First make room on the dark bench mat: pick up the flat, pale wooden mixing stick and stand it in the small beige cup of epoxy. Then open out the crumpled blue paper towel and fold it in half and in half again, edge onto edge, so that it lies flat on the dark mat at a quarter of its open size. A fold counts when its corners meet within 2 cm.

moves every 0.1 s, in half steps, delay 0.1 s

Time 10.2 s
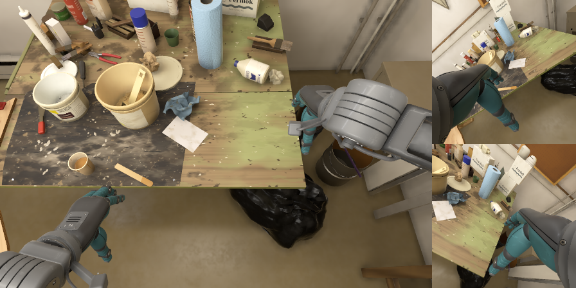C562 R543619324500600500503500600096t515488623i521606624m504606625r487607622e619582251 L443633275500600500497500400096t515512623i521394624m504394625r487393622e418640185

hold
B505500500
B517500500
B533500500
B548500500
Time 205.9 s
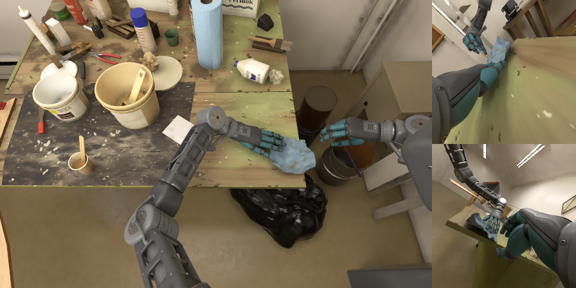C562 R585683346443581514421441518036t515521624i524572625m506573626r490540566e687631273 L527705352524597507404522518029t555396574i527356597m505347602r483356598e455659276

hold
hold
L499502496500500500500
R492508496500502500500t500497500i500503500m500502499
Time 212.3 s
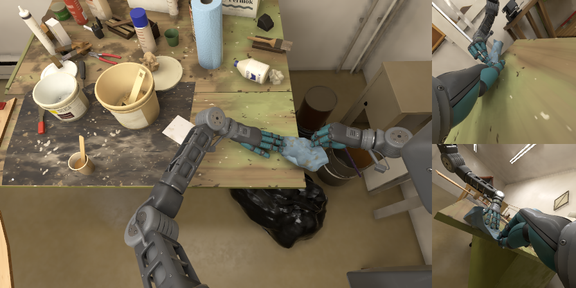C562 R577692349441578520426438525000t516542625i525549625m506547625r490544556e681646272 L527705351525597507404523518029t555396574i527357597m504347602r483355598e455659276

hold
R503500500
hold
hold
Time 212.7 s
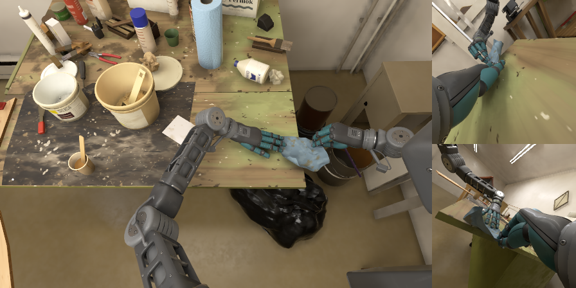C562 R578692349441578520426438525000t516542625i525549625m506547625r490544556e682646271 L527705351525597507404523518029t555396574i527357597m504346601r483355598e455659276

hold
Lm501504505
L499500498500500503500i500501502
L502492499499500506500
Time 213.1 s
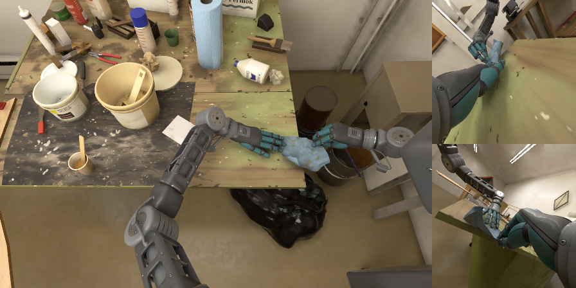C562 R578692349441579520426438525000t516542625i525549625m506547625r490544556e682646271 L527705351525597506404523518029t555396574i527357597m504346602r483355598e455659276

L504482499500498510500
L507470499501498514500i500501500
L509464498502498516500i500499499
L512460499499498516500m500498498
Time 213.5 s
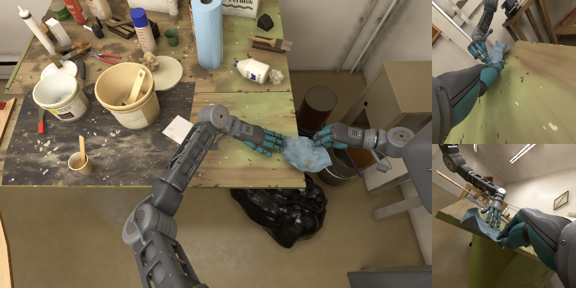C562 R578692349442579520426438525000t516542625i525549625m506547625r490544556e682646271 L528701351518598507403516517026t555396574i527358599m505350606r483355598e454658277

L513468497500496513500i500499499m499497496
L522480498500496510500i500499499
L523502497i500499498
L518520496i500500499m500499499
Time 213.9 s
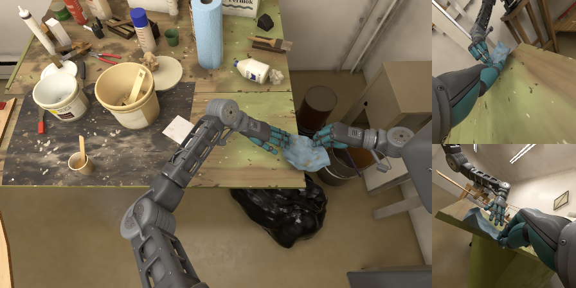C562 R578692349442579520426438525000t516542625i525549625m506547625r490544556e682646271 L531696350509599507401508515029t555396574i527356596m504347603r483355598e454655280

L504534499500498500500i500499499
L493540501i500499498
L486544501
L481546502i500499499
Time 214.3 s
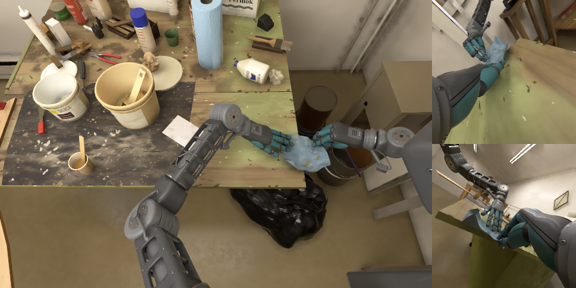C562 R578692349442579520426438525000t516542625i525549625m506547625r490544556e682646271 L531702351509599508401508514030t555396574i527356596m504345599r483355598e456656279

L480552500i499502503
L479554499i499505506m500506508r500504504
L480554498i499508511m499508512r499504505
L480546498i500509512m500510514r499506507
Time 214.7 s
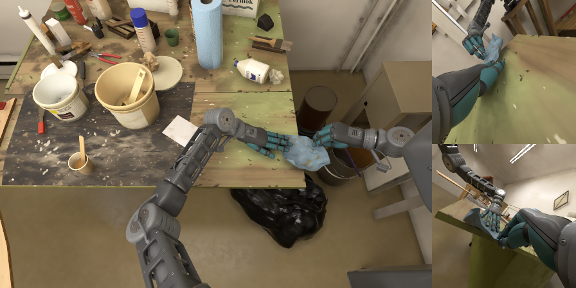C562 R578692349442579520426438525000t516542625i525549625m506547625r490544556e682646271 L530707352516598508402515515037t555395573i527348585m504337589r483349590e456659277

Li500509512m500515519
Li500514519m500512516
L481538495t501502503i500514519m500518522
Li500516520m500517521r499509510
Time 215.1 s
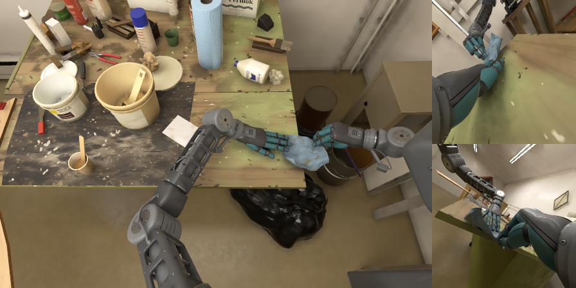C562 R578692349442579520426438525000t516542625i525549625m506547625r490544556e682646271 L530707352518598507403517515037t555395572i527348584m504337589r482349589e456660277

Lt501502504i500519522m500519523r499510511
L481538495t501503504i500520523m500520524r499510512
Lt501502504m500521524r500511512
Li499521523m499521523r500510512
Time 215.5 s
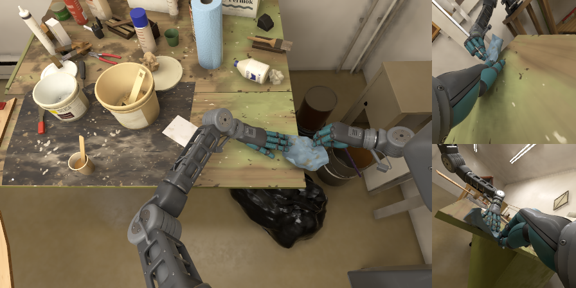C562 R578692349442579520426438525000t516542625i525549625m506547625r490544556e682646271 L530707352519598507403518515036t556396574i527350587m505339592r482352592e456660277

Lt503503502i499522523m499522523r500510512
Lt500501503i499522523m499520522
Lt499501502i499523523m499522522r500511512
Lt499500501i499524523m499523523r500512513
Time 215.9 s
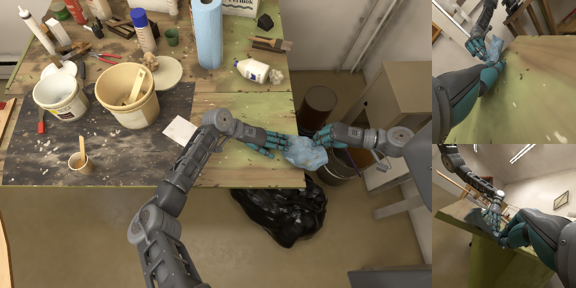C562 R578692349442579520426438525000t516542625i525549625m506547625r490544556e682646271 L530706352520598508403519515036t556397576i527351590m505341595r482353595e456660277

Li499525524m499524523r501512513
Lt501500500i499526524m499525523r501512512
Lt500500499i499527524m499526524r501511511
R503500498 Lt501500498i499526523m499527524r501510510
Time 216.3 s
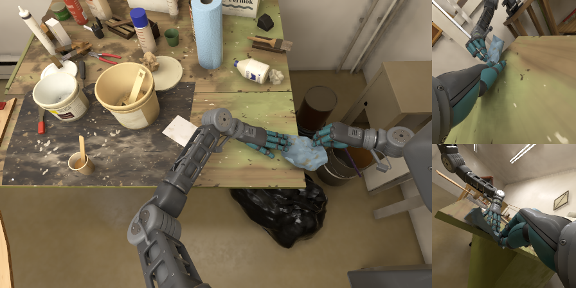C562 R578692349442579520426438525000t516542625i525549625m506547625r490544556e682646271 L531706352521597508403520516034t557398576i527353592m504343597r481355597e456660277

R506500498 Lt500499499i499526523m499528524r501511511
R510502497 Lt499498499i499527523r502511510
R513502497 Lm500529524
R516500498 Lt500500499i499528523
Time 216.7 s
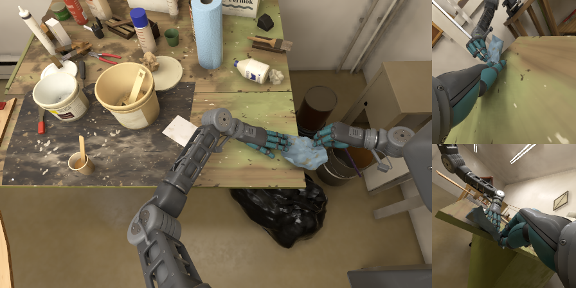C562 R579692349441578520426438525000t516542625i525549625m506547625r490544556e682646271 L531706352521597508403520516032t556397575i527353593m504344598r481356598e456660277

R516500498 Lt499500500i499528523m499529524
R519500498 Lm499530524
R519500498e506502488 Lm499530524r503510510
R520500500e505502486 Le496490508
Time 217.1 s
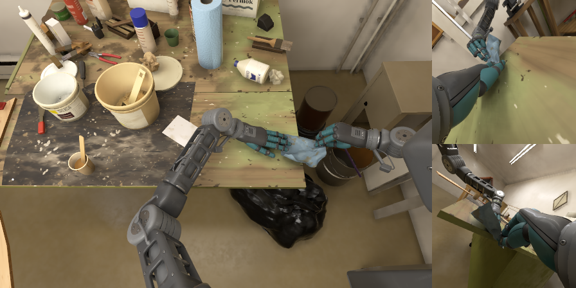C562 R581692349441578520426438525000t517543625i525550626m506547625r490544556e682646269 L531705352521597508403520515032t555396575i527354593m504345599r481357599e456660277

R522502498 Lr503509509
R524500502 Lm499530524r503509508
R526500500 Lr503508508
R526500500
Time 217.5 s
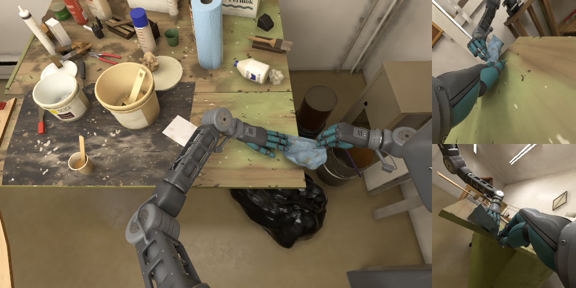C562 R582692349441578520426437525000t517544625i525551626m506548626r490544556e683647268 L531705352521597508403520515032t555396575i527354593m504344599r482357599e456659277

R526500500
R528498501 Lm499529524r503508508
R530498499 Lr503508508
R527500499 Lr503507507
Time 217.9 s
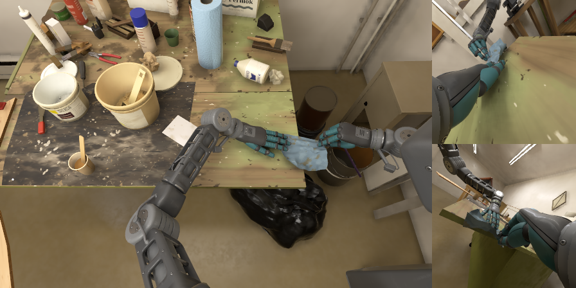C562 R584692349440578520426437525000t518545625i526553626m506549627r490544556e683647267 L531705352522597508403520515032t555396575i527354594m504345599r482356598e456659277

R526500500i491476488m497479486
Lr503507507
hold
hold
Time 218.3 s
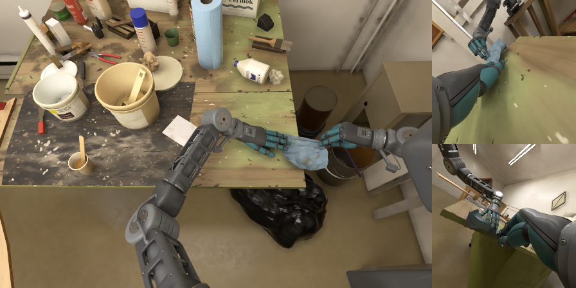C562 R585692349440578520427437525000t519546624i527555627m506549626r490544556e683647267 L531705352521597508403520515032t555396575i527354594m504344599r483356599e456659277

Li500527523m500529524
Lr503506506
Lr502506506
Li500528523m500529524
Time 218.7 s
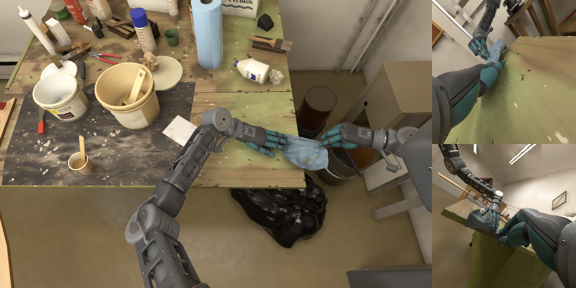C562 R585692349441578520426437525000t519546624i527556627m506549626r490544556e684646267 L530705352521597508403520515032t555396575i527354594m504344598r483356599e456659277

Lm501529524
Lr502505505
Rt503527483m500497499 Li500529523r501505505
Rt503524484
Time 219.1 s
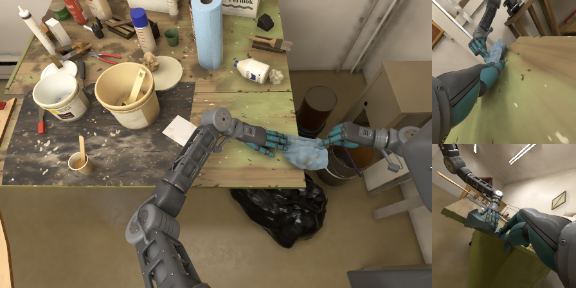C562 R586692349441578520426438525000t517557620i528559628m504533616r490544556e684646266 L531705352522597508403520515032t555396575i527354594m504344598r483356599e456659277

Lm500528524
Rm499497498 Lr501504504
hold
R503500498 Lr500504504
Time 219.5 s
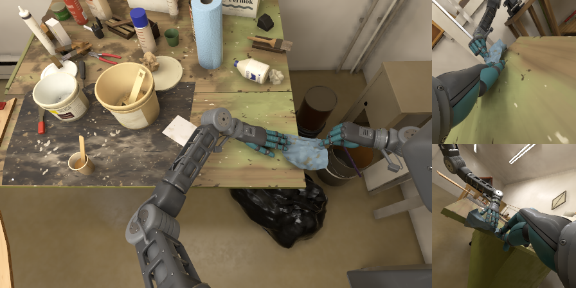C562 R586692349441578520426438525000t517557620i528559628m504534618r490544556e684646266 L531705352522597508403520515032t555396575i527354594m504344599r483356599e456659277

R498500497 Lm501529524
R492498496 Lr500503504
R489498496
R490500497 L480548490r500503503
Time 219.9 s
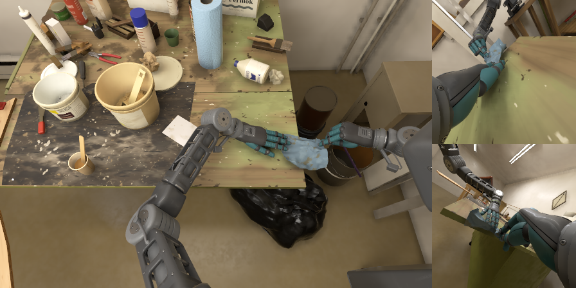C562 R585691349442579520426438525000t517557620i528558628m504534618r490544556e684646267 L531705352522597508403520515032t555396575i527354594m504344599r483356599e456659277

L483540491
R498500497 L490530490r499503503
R499500496 L495520491m501528524r499501502
L498510491m501527522r499499499
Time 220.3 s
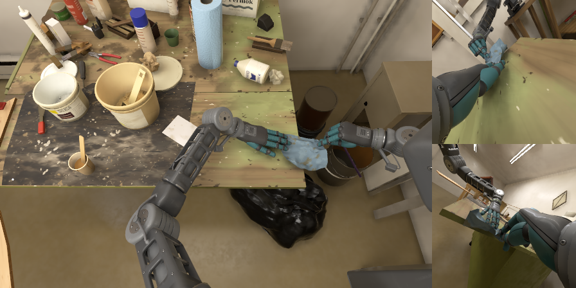C562 R584691349442579520426438525000t516557620i528557627m504533617r490544556e683646267 L531704352520598508403519514028t555396575i527358598m504347603r483358601e455659277

L501506492m501524519r500497497
L504500492i499523515m501523517r500500499
L502494493i499518511m501517513r500501500
R497500500 L498486494i500511507m501514510r500498497
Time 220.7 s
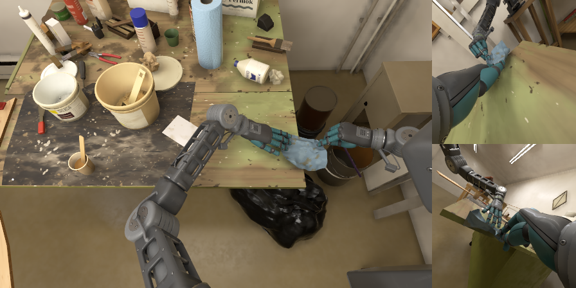C562 R584691349441579520426438525000t516558620i528556627m504533617r490544556e683646267 L533700351516598507402515514017t555396575i527370609m504358613r482357600e456657278

R493498501500502500500 L492480496i500505504m501510506
R482494499 L488470497500498510500i500499500m501505503
R472490499500504500500t504521486 L488460497i500494497m501499499
R461486502500504500500i492480490 L488456497i500486489m500486489
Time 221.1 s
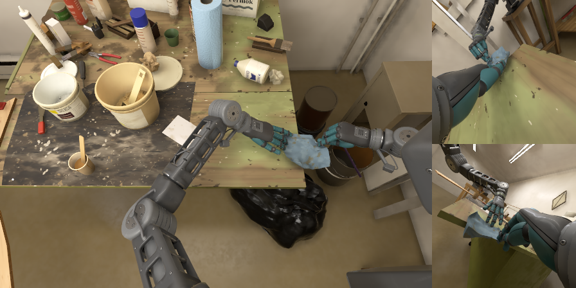C562 R581690349442579521426438527000t516560618i525548625m504533618r490544556e683647269 L531694350510599508401509513011t555396575i527374612m505366619r482355597e454654280

R455486504500504500500 L484458495500498503500i500485487m500484487
R451492505499504498500 L472464484500494500500i500487488m499486488
R447496506499506498500e484494538 L457466470500490500500i500493493m499492492
R442498507500506497500 L445470459500486500500
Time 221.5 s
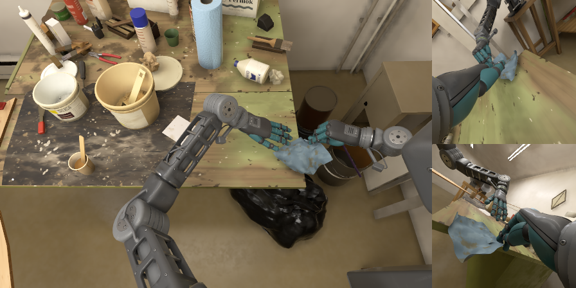C562 R573688350443579522426439529000t516560618i525549625m504533617r490544556e681647272 L527686348509599508401508510027t555396575i527358598m504349605r482355597e450652279

R441498506500506497500 L440472456500486500500e437482448
R441498508500506497500 L438472457500486500500m500499499
R443498509499506498500 L438474457500486500500
R451500508499504498500 L450478463499488498500
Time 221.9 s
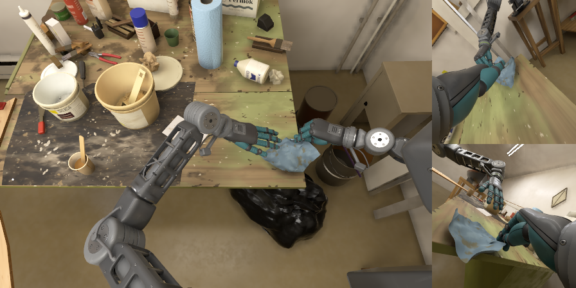C562 R561688352445580525427440532000t516560618i525549625m504533617r490544556e677644282 L515680340508599509400508501029t555396575i527357597m504347602r482355597e438649269

R465500504499504498500 L462484471497490500500
R481500502 L481490485
hold
hold
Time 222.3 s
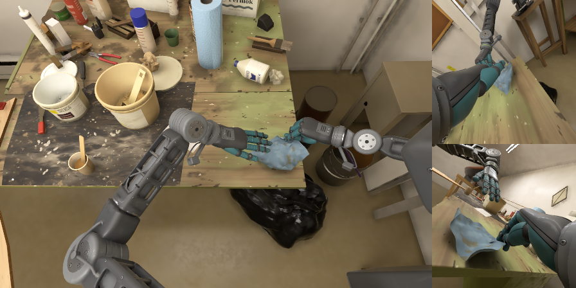C562 R555688353446580526427441534000t516560618i525549625m504533617r490544556e673638291 L509677335507599509400508495029t555396575i527357597m504347602r482355597e431646261

hold
hold
hold
hold
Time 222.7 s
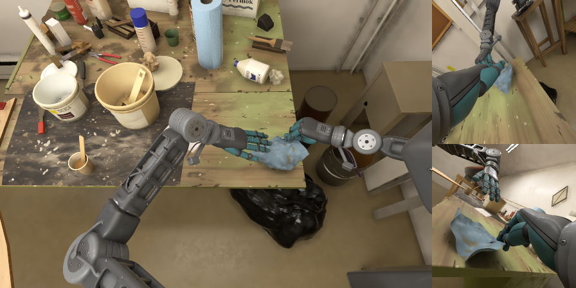C562 R555688353446580525427441534000t516560618i525549625m504533617r490544556e673638291 L509677335507599509400508495029t555396575i527357597m504347602r482355597e431646261

L498500501
R500500503 L496498505
L495496506
hold
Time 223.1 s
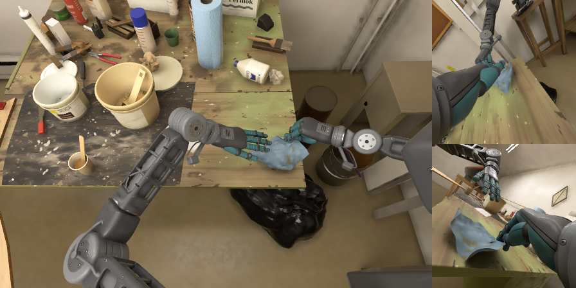C562 R555688353446580526427441534000t516560618i525549625m504533617r490544556e673638291 L508677335507599509400508495029t555396575i527357597m504347602r482355597e431646261

hold
hold
Rt503516490i493484492m500501500r500499501 L500502503
Rt501496500i498498498m502515505r500498504 L498502507
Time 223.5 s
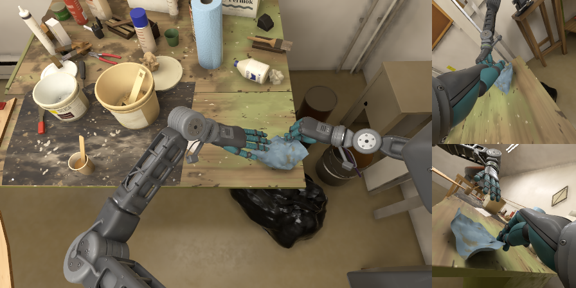C562 R555688353446580525427441534000t516560618i525549625m504533617r490543556e673638291 L508677335507599509400508495029t555396575i527357597m504347602r482355597e431646261

Rt500476505i499515501m503532508r500497509 L497504512500502500500
Rt499468506i500520501m503535508r500499507 L497506515500504500500
Rt500463508i500522501r500499506 L496506518
Rt501455510i501525502m501527509 L496506518500502500500
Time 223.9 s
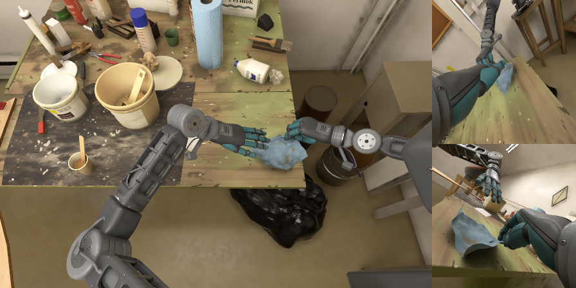C562 R555688353446580525427441534000t516560614i523551622m505543615r490541564e673638291 L508678338508599508400508497029t555396575i527357597m504347602r482355597e432646263

Rt501445510i501528503m501525510 L496504518500504500500
Rt502441511i501534504m501525511 L496506518
Rt503438511i500538504 L496504518
Rt505435511i500542504 L496506518500502500500
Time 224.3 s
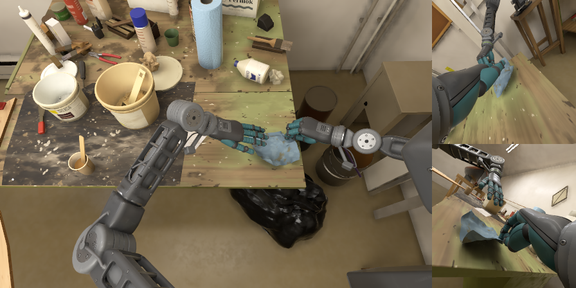C562 R555688353446580525427441534000t515559611i523551620m505544613r490540566e673638291 L507679342508599508400508498029t555396575i527357597m504347602r482355597e434647265

R503500500t507435511i499543504 L495506519500504500500
R507498499t506435512i498544504 L495506519
R516498495t507434512i497545504 L496504518500502500500
R525496490i496546503 L496506518501502502500
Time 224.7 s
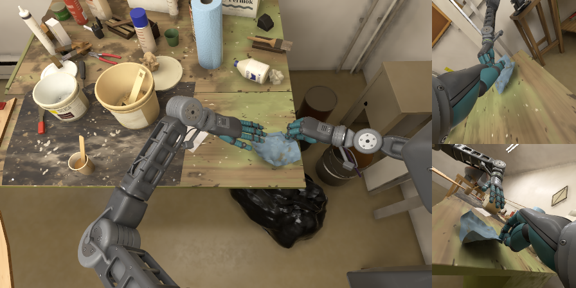C562 R556688353446581525427441534000t515559612i522553620m505545613r490540566e673638290 L506680346508599508400508500029t555396575i527357597m504347602r482355597e436647268

R533496490t506432511i495546502m500524511 L496506518501504502500
R535494490t504431511i495547502 L495506516
R537492486i495547502m501524511 L496504518500504500500
R538492480499504498500t502472500i500508500m502514505 L496506518
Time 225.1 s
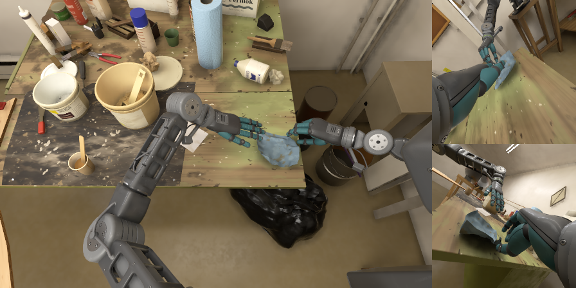C562 R562687351446581525427441534052t518511626i519592625m505563623r490540566e677639284 L505681349508599508400508502029t555396575i527357597m504347602r482355597e438647270

R543488474499508498500t498516500i504480502m501505502 L496504518
R548484470499512498500t497525500i504476501 L496506518500502500500
R549484465499514498500t497519499i503482499 L495506519500504500500
R549480465500514497500i502491499 L496506518
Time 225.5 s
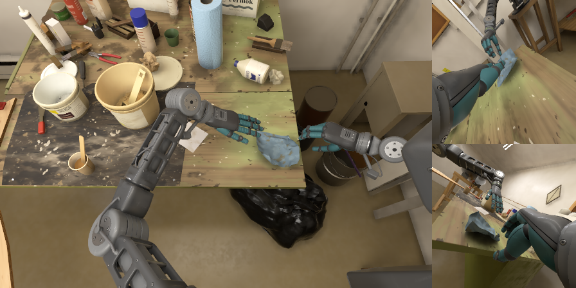C562 R572684344449581529429442540039t516518625i523575625m506571626r490540566e686630277 L504682353508599508400508505029t555396575i527357597m504347602r482355597e441647274

R550480463498514497500t499504500 L496504518500502500500
R547482463498514497500 L496504518500502500500
R539486469499512498500t500501500 L495504514
R528490478499508498500 L497504510500502500500
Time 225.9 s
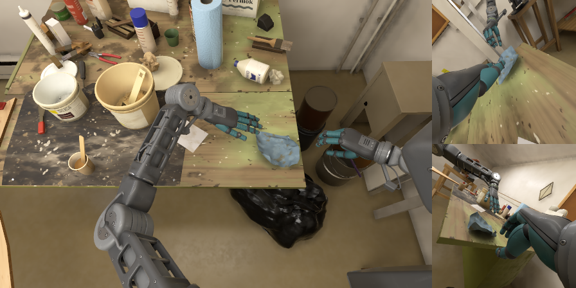C562 R581680338453582533432443547034t515522625i524571625m506571626r490540566e691620272 L504683356509599508401508506029t555396575i527357597m504347602r482355597e443647276

R516496488499504498500 L496502505
L500500503
hold
hold
